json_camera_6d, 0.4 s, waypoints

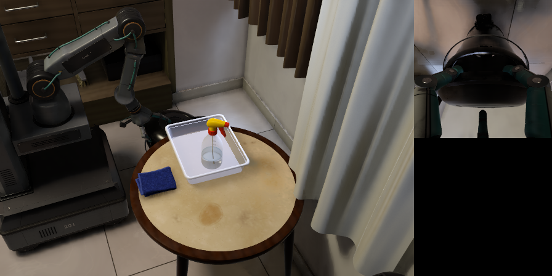R -249 -33 1947, 37 59 71, 15 -80 58, 107, tips 0 -49 146, 43 24 146, -76 43 143. Camera 1666, 2 -72 -69
{"arm": {"position": [-0.249, -0.033, 1.947], "rotation": [-0.915, 0.108, 0.388, 0.152, -0.799, 0.582], "gripper": 0.107, "thumb": [0.000, -0.049, 0.146], "index": [0.043, 0.024, 0.146], "middle": [-0.076, 0.043, 0.143]}}

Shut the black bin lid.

{"arm": {"position": [-0.253, -0.019, 1.957], "rotation": [-0.917, 0.115, 0.382, 0.143, -0.800, 0.583], "gripper": 0.108, "thumb": [0.000, -0.049, 0.146], "index": [0.043, 0.024, 0.146], "middle": [-0.077, 0.045, 0.143]}}
